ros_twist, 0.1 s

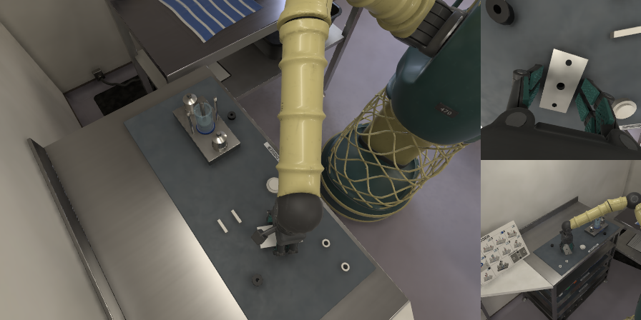R 819 -167 27, 0 0 -100, -66 -75 0, 71. Camera 995 -165 755, -34 -26 -90, -64 76 2

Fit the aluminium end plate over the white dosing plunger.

twist: {linear: {x: 0.000, y: 0.000, z: 0.000}, angular: {x: 0.00, y: 0.00, z: 0.00}}
gripper: {position: 0.062}
